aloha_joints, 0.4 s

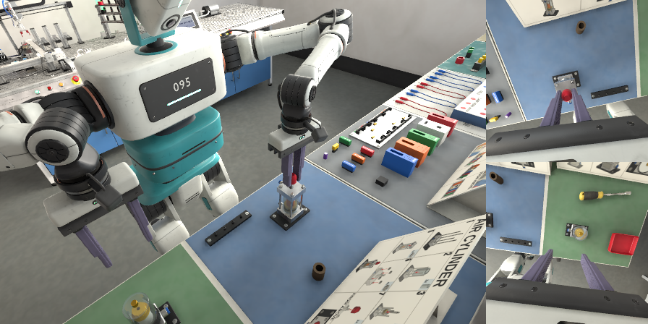R joints 139 73 -121 134 -70 92 63, 304 -288 234, 0 0 -100, -8 -100 0, 71. L joints 104 38 -103 117 -82 81 -113, 382 134 157, 0 0 -100, -17 -99 0, 25. Torso joints 335. Base. Camera 696 -318 684, -57 51 -65, 71 70 -7
[1.824, 0.671, -1.803, 2.048, -1.423, 1.420, -1.969, 0.19, 2.419, 1.268, -2.118, 2.340, -1.216, 1.607, 1.095, 0.56, 0.335, 0.000, 0.000, 0.000]

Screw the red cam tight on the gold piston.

[1.825, 0.671, -1.801, 2.048, -1.423, 1.422, -1.969, 0.31, 2.420, 1.269, -2.116, 2.340, -1.214, 1.609, 1.095, 0.56, 0.334, 0.000, 0.000, 0.000]
